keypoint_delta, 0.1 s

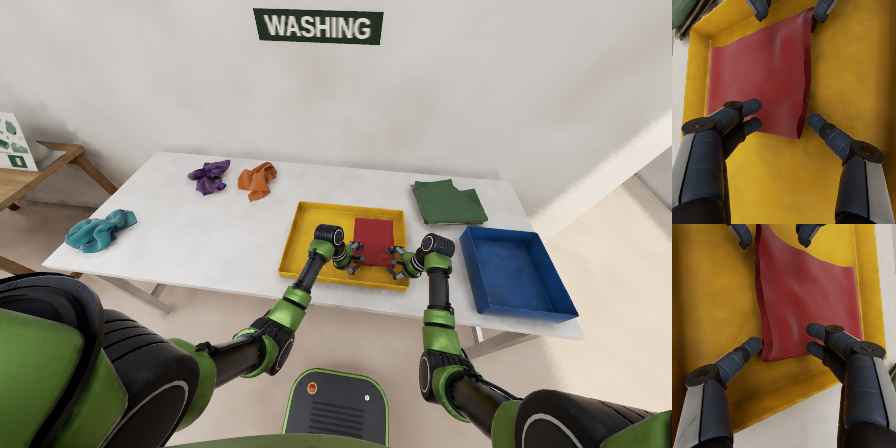R 215 810 445, -40 74 55, 11 -55 83, 49, tips 0 -34 146, 12 33 147, -12 32 147. L 88 812 462, 53 73 42, -11 56 -82, 50, tips 0 35 145, 12 -33 146, -12 -32 147. Base. Head 8 52. Camera 861, 0 79 61, 100 0 0

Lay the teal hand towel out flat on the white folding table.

R499489494500500504501491508t500500500i500500500m500500500 L499489493501500504501490508t500501500i500499500m500500500
